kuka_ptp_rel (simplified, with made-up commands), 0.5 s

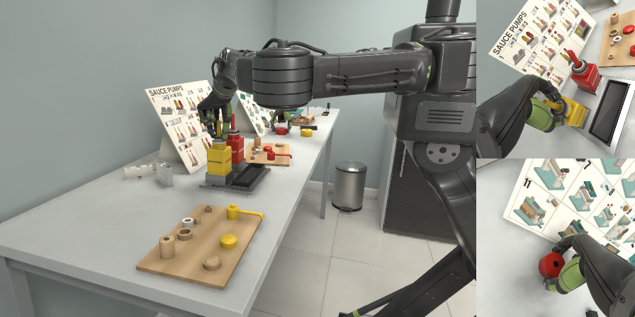R joints 90 78 -119 63 109 -27 -6, 476 -642 22, 0 0 -100, 97 -26 0, 57, tips 15 12 124, 24 84 125, 7 85 125, -10 40 65, -21 39 59. L joints 86 34 -85 95 73 -58 25, 541 49 153, -2 -1 -100, -76 65 0, 33, tips 16 -23 124, 24 -70 125, 6 -71 125, -10 -43 56, -22 -42 51. Torso joints 455. Base. Camera 232 896 372, 27 -91 -31, -96 -29 0

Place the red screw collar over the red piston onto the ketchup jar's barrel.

R: GRIP(34.3)
R: SET_thumb({thumb_x 0.5, thumb_y 1.0, thumb_z 0.1})
R: SET_index({index_x -1.0, index_y -1.6, index_z 0.0})
R: SET_middle({middle_x -0.1, middle_y -12.4, middle_z 0.1})
R: SET_little({little_x -0.1, little_y 0.1, little_z 1.5})
L: PTP_REL {A1 -0.48, A2 0.09, A3 -0.16, A4 0.10, A5 -0.49, A6 0.39, A7 0.11}
L: GRIP(17.9)
